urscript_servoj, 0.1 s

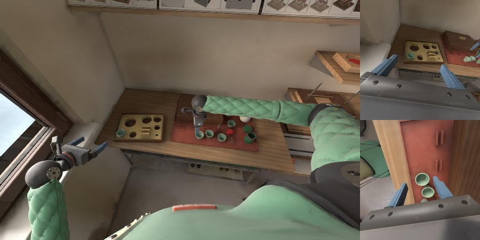R joints 47 53 -76 116 59 -82 -14, 605 -232 135, 0 1 -100, 97 -24 0, 66. L joints -20 12 15 141 43 -67 -23, 531 295 287, 78 -37 -50, -43 -90 0, 110. Torso joints 914. Base. Head -13 52. Camera 131 -19 866, 60 -14 -79, -22 -97 0
servoj([0.8275, 0.9190, -1.3203, 2.0178, 1.0226, -1.4366, -0.2522]) # right
rq_move(102) # right
servoj([-0.3499, 0.2070, 0.2573, 2.4582, 0.7479, -1.1665, -0.4092]) # left
rq_move(0) # left
set_torso([0.914])
set_base([0.000, 0.000, 0.0000])
set_head([-0.2259, 0.9085])

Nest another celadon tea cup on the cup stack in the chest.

servoj([0.8018, 0.9580, -1.3285, 2.0024, 1.0129, -1.3889, -0.2894]) # right
servoj([-0.3482, 0.2077, 0.2577, 2.4575, 0.7477, -1.1680, -0.4079]) # left
set_head([-0.2237, 0.9082])
